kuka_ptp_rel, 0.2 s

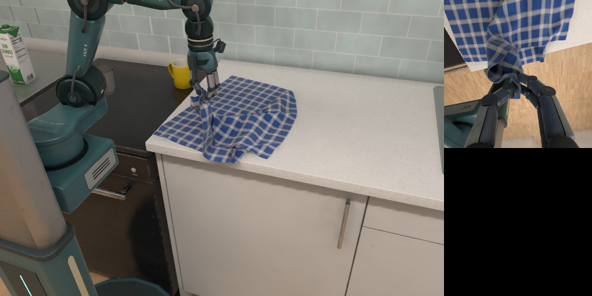R joints -1 74 12 92 0 76 29, 293 -293 234, 0 0 -100, -20 -98 0, 0, tips 0 -4 123, 10 6 124, -10 3 123. Torso joints 692. Camera -503 -665 699, 75 31 -58, 36 -93 -4

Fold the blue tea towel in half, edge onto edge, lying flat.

PTP_REL {A1 7.01, A2 -5.79, A3 3.24, A4 -11.35, A5 0.14, A6 8.10, A7 -0.07}
